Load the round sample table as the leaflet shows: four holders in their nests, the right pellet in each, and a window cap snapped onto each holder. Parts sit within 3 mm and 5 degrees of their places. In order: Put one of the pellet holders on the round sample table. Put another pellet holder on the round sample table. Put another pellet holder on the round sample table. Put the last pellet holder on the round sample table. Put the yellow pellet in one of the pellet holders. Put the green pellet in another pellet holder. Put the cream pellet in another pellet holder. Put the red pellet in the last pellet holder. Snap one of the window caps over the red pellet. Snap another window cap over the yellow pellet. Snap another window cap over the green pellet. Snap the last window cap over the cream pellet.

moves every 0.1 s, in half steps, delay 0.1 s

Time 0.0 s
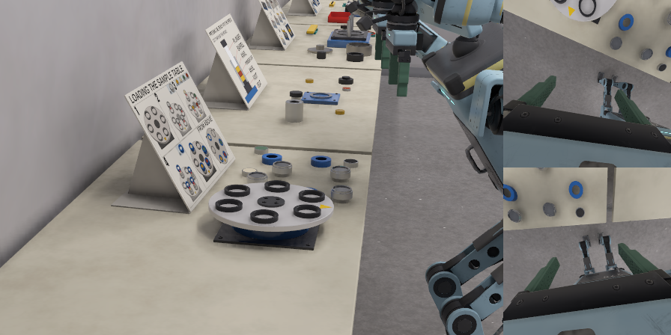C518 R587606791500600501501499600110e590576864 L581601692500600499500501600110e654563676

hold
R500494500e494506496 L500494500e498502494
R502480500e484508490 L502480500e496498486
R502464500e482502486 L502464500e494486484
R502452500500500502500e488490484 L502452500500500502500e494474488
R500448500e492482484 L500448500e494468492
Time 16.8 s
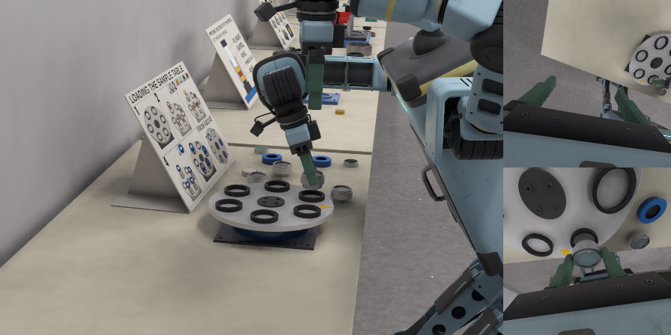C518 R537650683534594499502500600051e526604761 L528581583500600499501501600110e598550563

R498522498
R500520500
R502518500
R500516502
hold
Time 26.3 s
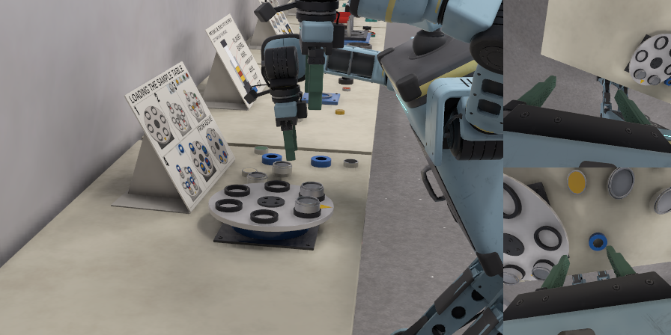C518 R527647720513599498510500599070e537600793 L527582583500600499501501600110e598550563

R490528604502500510500e565512579
R490532602502500510500
R492532600502500510500
R492534600502500508500
R494536598502500508500
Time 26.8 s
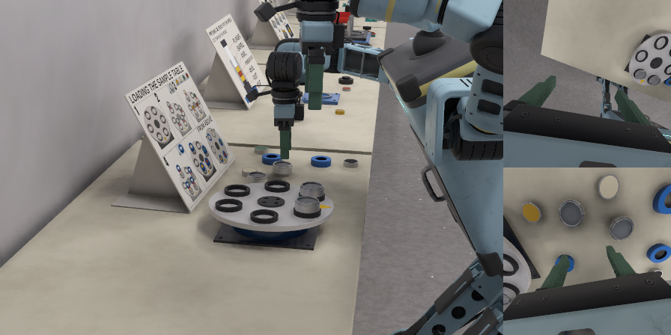C518 R524655747503600499510501600070e556604815 L527581583500600499501501600110e598550563

R494538592502500506500
R495532570
R497524548
R498512522
R500504506
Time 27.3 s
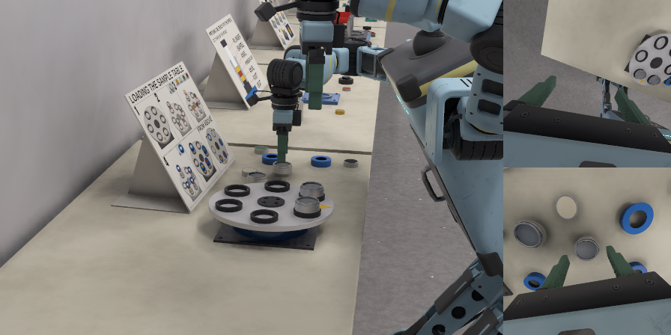C518 R523664767500600500510500600070e572607826 L528581583500600499501501600110e598550563

R500500500
hold
R500502500
R500514496
R498526494e494500498
R498532496
R498532498
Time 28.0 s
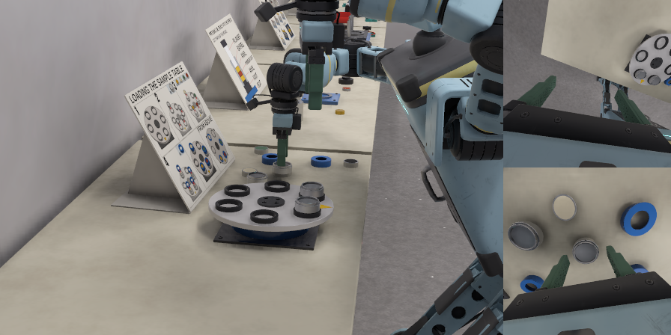C518 R523667766500600500510500600070e572608826 L528581583500600499501501600110e598550563

R500524498
R500512500500500502460
R500504500500500500460
R500502500500500500460
R500502500
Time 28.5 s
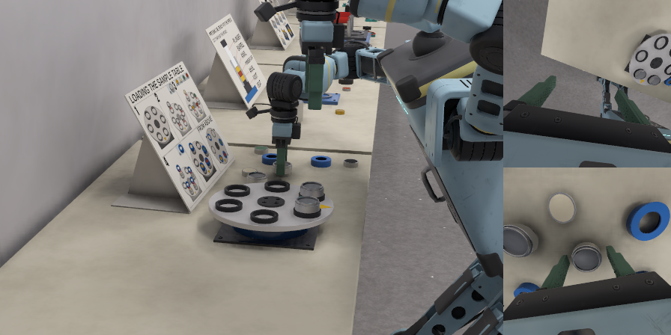C518 R523672766500600500510500600070e572609825 L528581583500600499501501600110e598550563

hold
hold
R500500500500500500460
R500500500500500500490
R500500500500500500490
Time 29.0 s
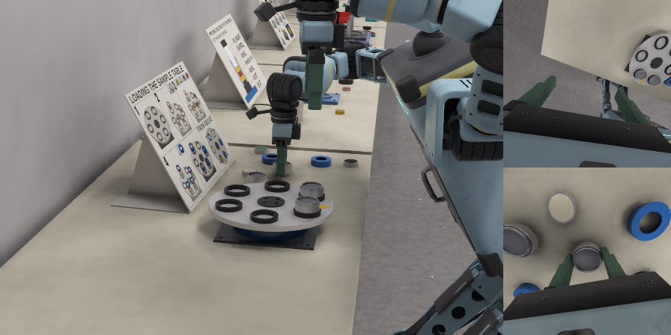C518 R523672766500600500510500600051e572609825 L528581583500600499501501600110e598550563

R500500500500500500490
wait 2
R500474500
R500448496
R498444476
R497452450
R493458422
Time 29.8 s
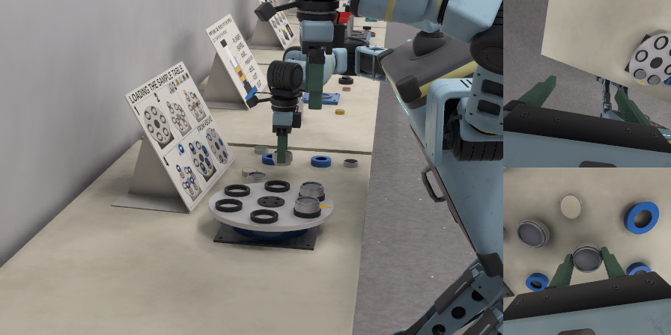C518 R522663762500600500510500600051e571607825 L528581583500600499501501600110e598550563

R492460404e421482447
R494462396e419476439
R494462396
R494464396
R492470394
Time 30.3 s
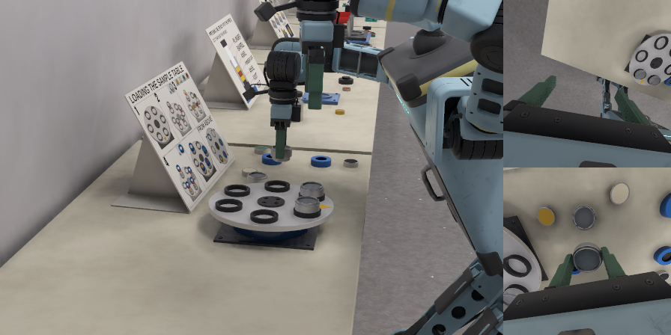C518 R521652736500600500510500600051e551602810 L528581583500600499501501600110e598549563

R492478392
R492486392e441486409
R492498394e450488407
R492508400
R493518422
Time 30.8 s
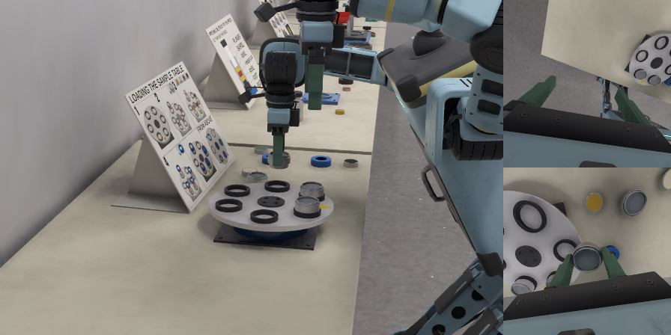C518 R518649708500600501510499600051e534599786 L527581583500600499501501600110e598550563

R495522450
R496514476
hold
hold
hold
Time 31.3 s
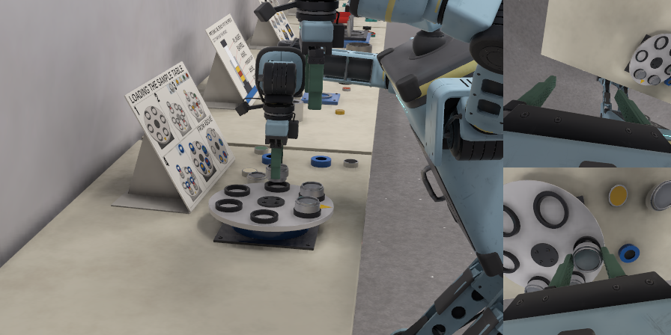C518 R518652698500600500510500600051e529601775 L527581583500600499501501600110e598550563

R502508500
R502516500
R500520500
R498516500
R500516500
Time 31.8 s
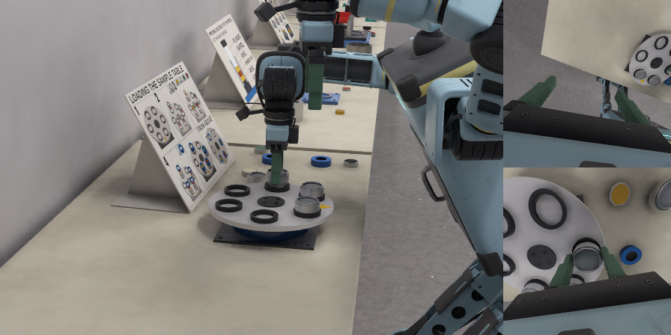C518 R518655698500600500510500600051e529602775 L527581583500600499501501600110e598550563

R500514500
R500510500
hold
hold
R500502500500500500514
R500500500
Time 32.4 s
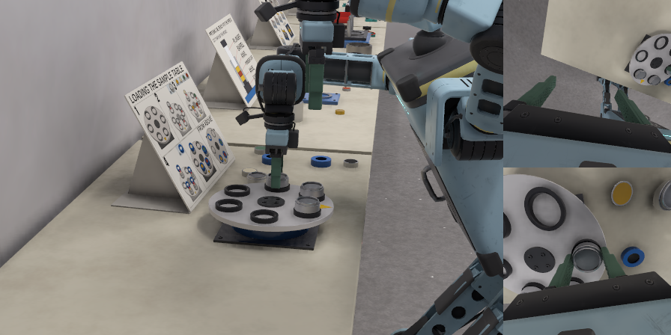C518 R518657698500600500510500600051e529604775 L528581583500600499501501600110e598550563

hold
R500492500
R500466500
R500442504
R496442518e508462516
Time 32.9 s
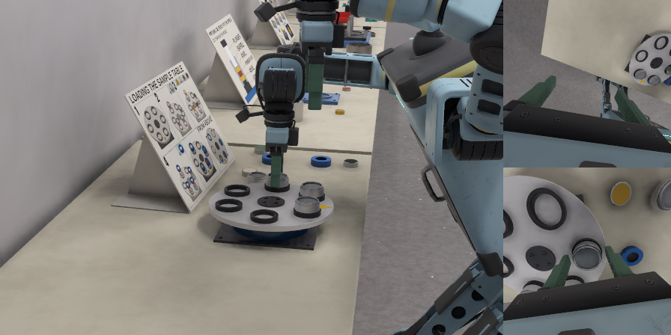C518 R518655698500600500510500600065e529603775 L527581583500600499501501600110e598550563

R489456538500500498504e513470534
R481474562e519490550
R473494582500500500500e527506566
R472512592e533514573
R474530592e537520573
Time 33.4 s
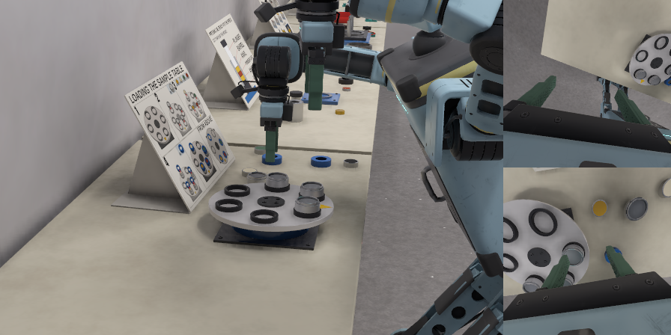C518 R514645710500600500510500600069e533598785 L527581583500600499501501600110e598550563

R479546590e539528569
R483552586e541526563
R487554582
R489552574
R493544556
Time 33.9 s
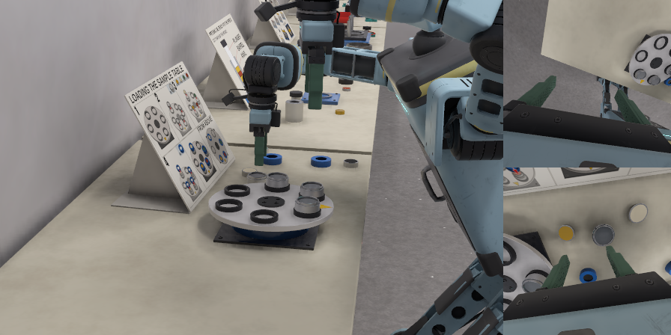C518 R508656734500600500510500600069e544604803 L528581583499600499501501600110e598550563

R493532536
R496518516
hold
hold
R500514500
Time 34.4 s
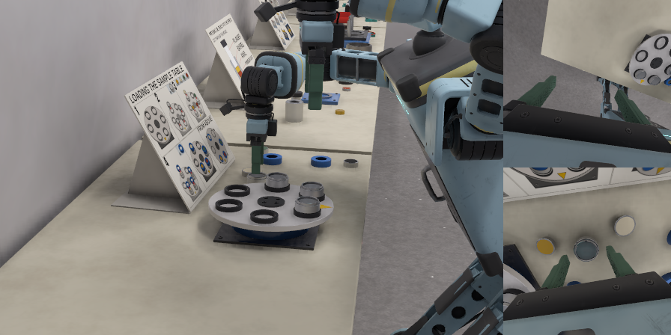C518 R507664743500600500510500600069e549608808 L527581583500600499501501600110e598550563

R498528500
R498534500
R498530498
R498522498
R498512500500500500460
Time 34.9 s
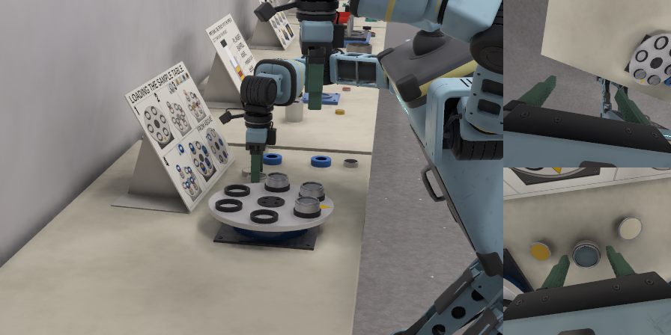C518 R507670743500600500510500600069e548611808 L527581583500600499501501600110e598550563

R500504500500500500460
R502502500500500500460
R500502500500500500460
R500502500500500500490
R500502500500500500490
R500502500500500500490
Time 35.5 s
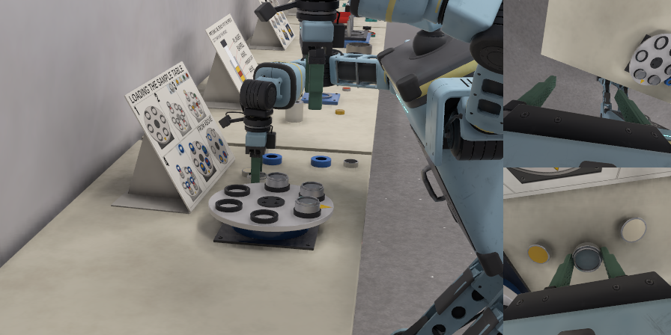C518 R506672742500600500510500600051e548612808 L528581583500600499501501600110e598550563

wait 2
R500476500e500482502
R500450496
R494442478
R491450452
R485454426
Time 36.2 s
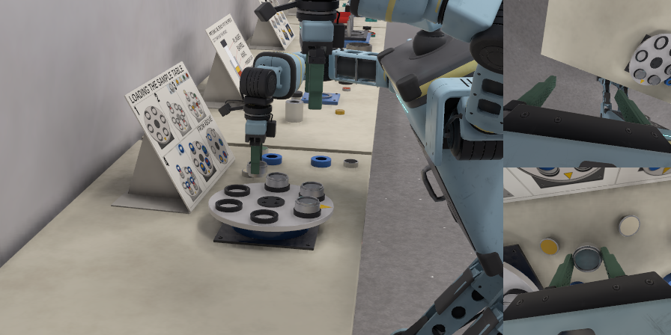C518 R506662739500600500510500600051e547608807 L528581583500600499501501600110e598550563

R482456408
R482456402e449474421
R482456402e453470415
R482462400e457476409
R480470398e464486407
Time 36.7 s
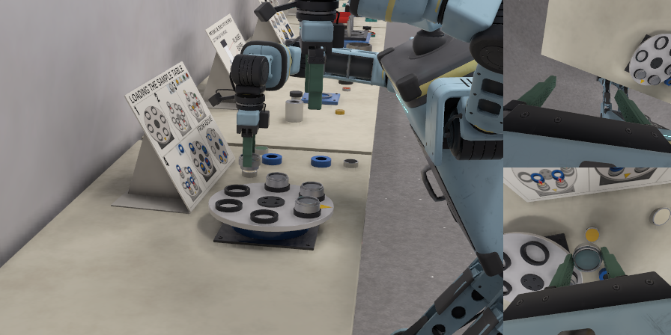C518 R501651715500600500510500600051e534602787 L527581583500600499501501600110e598550563

R478478396e470484401
R478486394
R480496392
R480506394
R480512396
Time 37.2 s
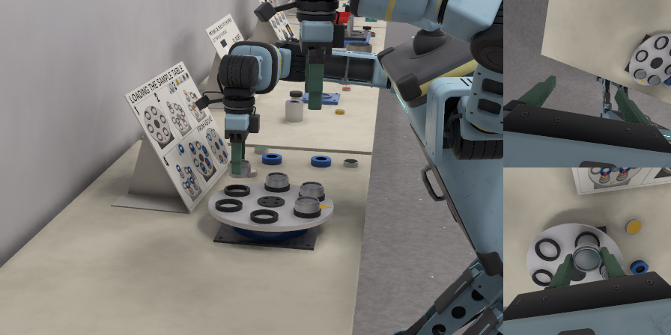C518 R495647686500600500510500600051e526598760 L527581583500600499501501600110e598549563

R480516404
R485518426
R489520450
R494514476
hold
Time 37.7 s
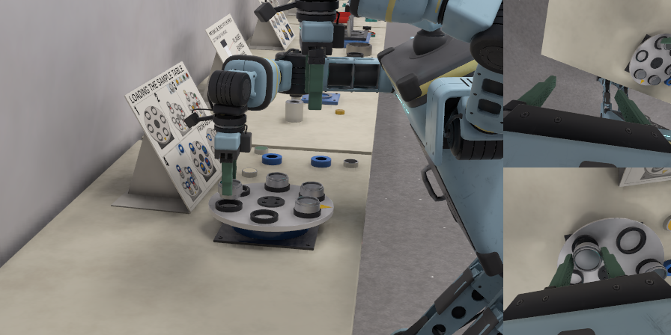C518 R492651666500600500510500600051e527601735 L528581583500600499501501600110e598549563

hold
hold
hold
R498508500e500498500
R496516502e500502502
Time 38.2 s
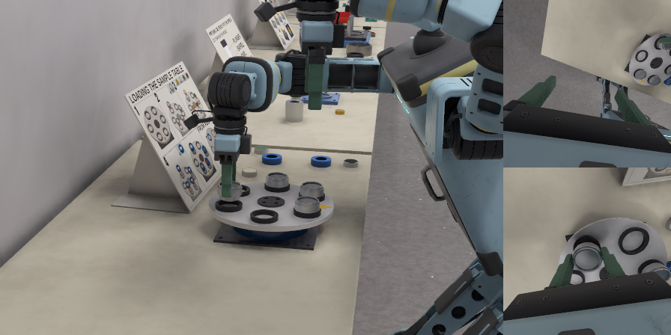C518 R492652666500600500510500600051e527601734 L527581583500600499501501600110e598549563

R498518502e498506498
R498516500
R500516500
R500516500
hold
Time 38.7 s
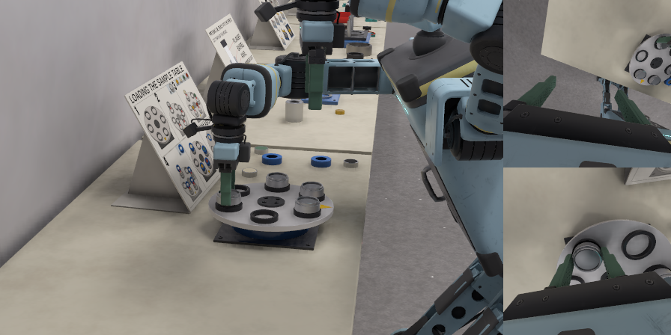C518 R491657666500600500510500600051e527603734 L528581583500600499501501600110e598550563

hold
hold
R500502502500500500514
hold
R500498500
R500492498
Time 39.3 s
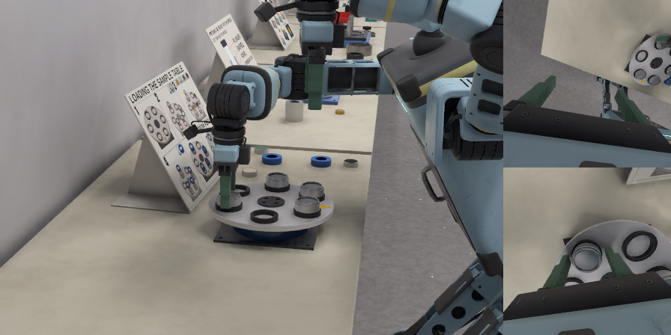C518 R491657666500600500510500600065e527604735 L527581583500600499501501600110e598550563

R500468498
R500442504
R504434522
R507440544500500500492
R509446568e495470572
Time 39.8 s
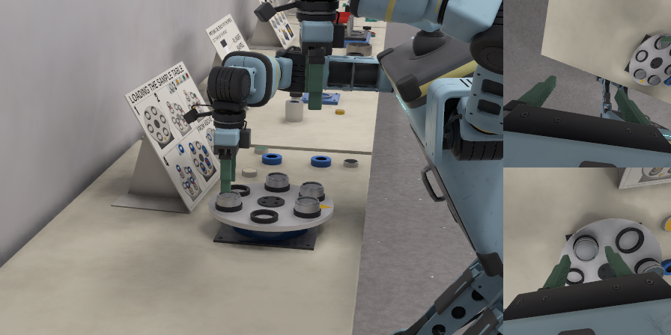C518 R491647668499600500510500600065e527599736 L528581583500600499501501600110e598550563

R511448586e497470586
R514454598e502476598
R514462602e508482600
R514476606
R514488606
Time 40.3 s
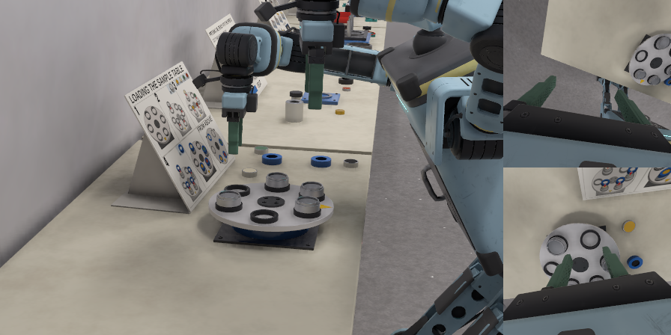C518 R494634690499600500510501600057e527592760 L528581583500600499501501600110e598549563

R514488598
R515490584
R511512566
R507540550
R505572536e513530538
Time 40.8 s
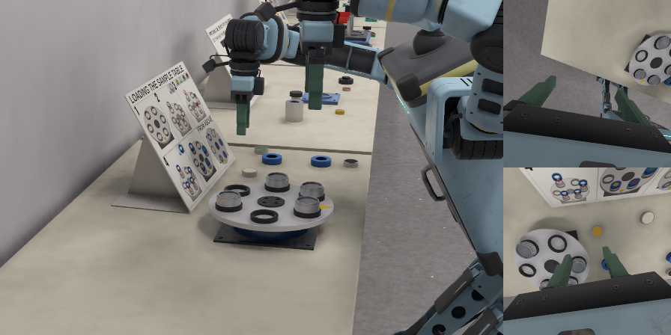C518 R498632714499600500510501600057e533594782 L528581583500600499501501600110e598550563

R504594526
R502598518
R502590512
R500578508
R500562504
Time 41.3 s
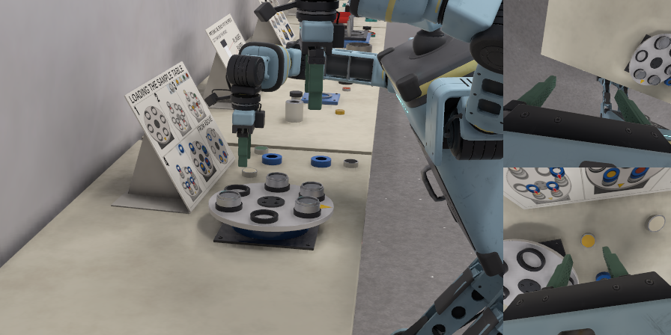C518 R499655721500600500510500600057e535605790 L527581583500600499501501600110e598550563

R500534502
hold
R500500500
hold
R500502500
R498516500
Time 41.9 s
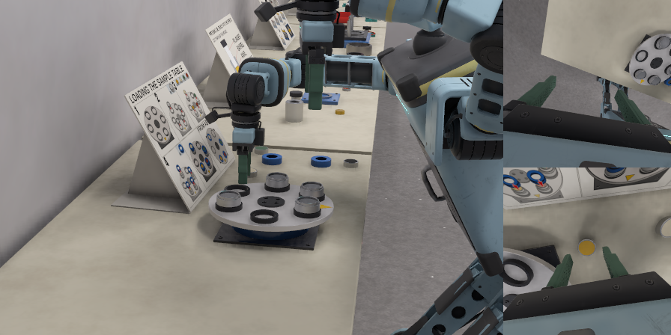C518 R499663722500600500510500600057e536609790 L528581583500600499501501600110e598550563

R498532500
R500542500e500514498
R500540500
R500528500
R500514500500500500460
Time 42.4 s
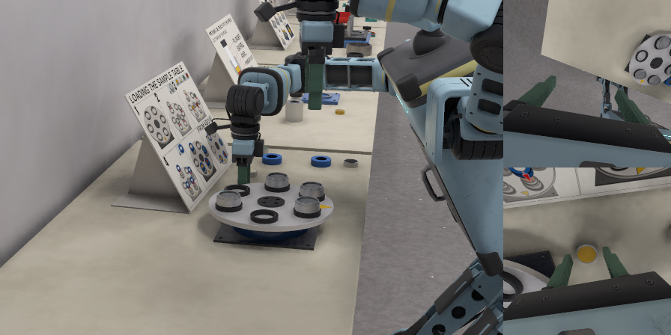C518 R499671722500600500510500600057e536612790 L527581583500600499501501600110e598550563

R500506500500500500460
R500504500500500500460
R500502500500500500460
hold
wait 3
R500476500
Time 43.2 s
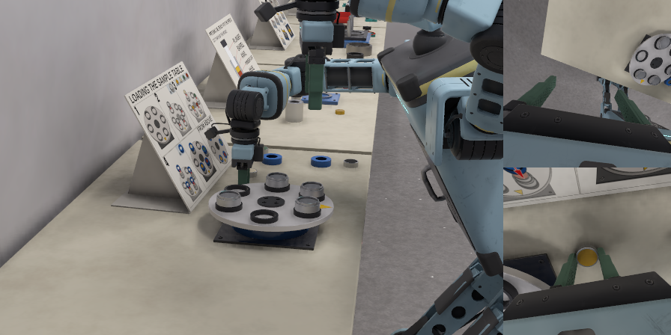C518 R499673722500600500510500600039e536613790 L528581583500600499501501600110e598550563

R500446498
R502420494
R508410486e492454490
R519406468e488448480
R529410452
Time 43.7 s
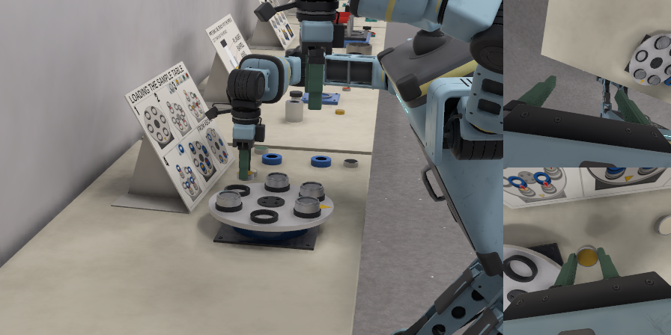C518 R500658720500600500510500600039e535606790 L527581583500600499501501600110e598550563

R539426435
R549444421
R555464411
R558478407e479478428
R556494403e481484422
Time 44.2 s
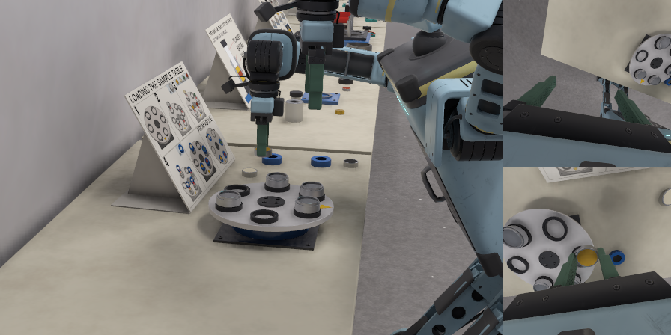C518 R511641702500600500510500600039e530597777 L528581583500600499501501600110e598550563

R554506403e483496416
R552516401e487500412
R548520401
R544522401
R542522407
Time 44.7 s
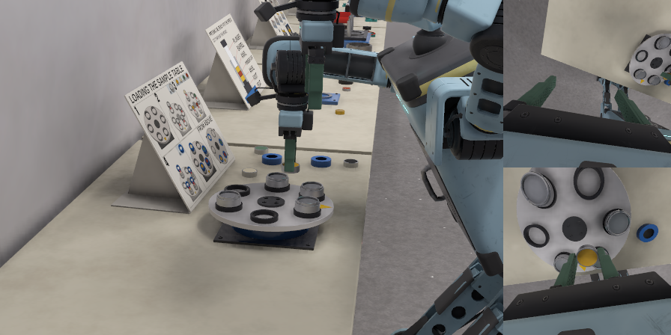C518 R525642676500600500510500600039e526595753 L527581583500600499501501600110e598549563

R531522429
R521522452
R510514478
R504504494
R500498500
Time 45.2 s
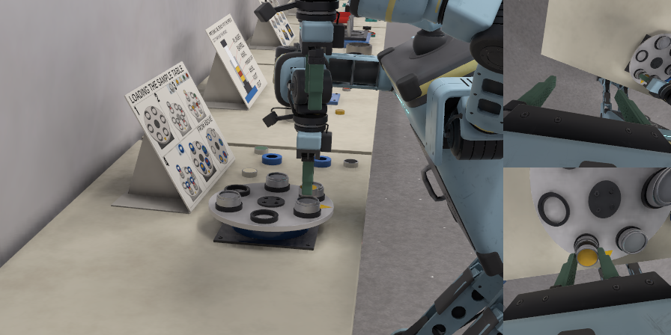C518 R533648659500600500510500600039e527598736 L528581583500600499501501600110e598549563

hold
hold
hold
R498508500
R498514500
R500516500
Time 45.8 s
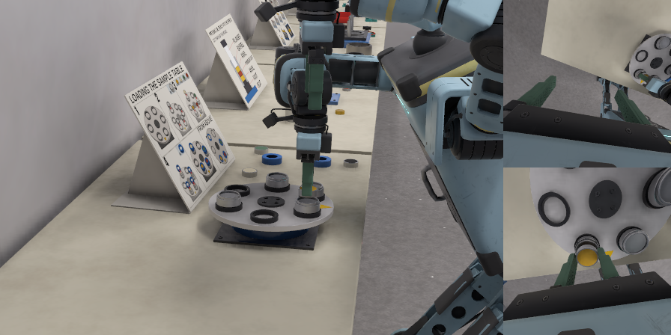C518 R532649659500600500510500600039e527598737 L528581583500600499501501600110e598549563

R500514500
R500512500
R500510500
R500506500
hold
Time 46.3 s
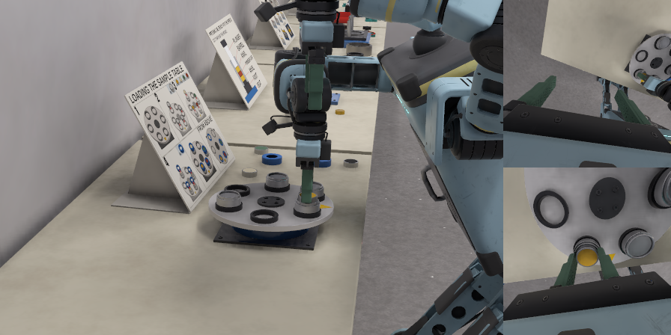C518 R532652659500600500510500600039e527600737 L527581583500600499501501600110e598550563

R500500500
hold
R500500500500500500514
hold
R500498500
hold
R500494500
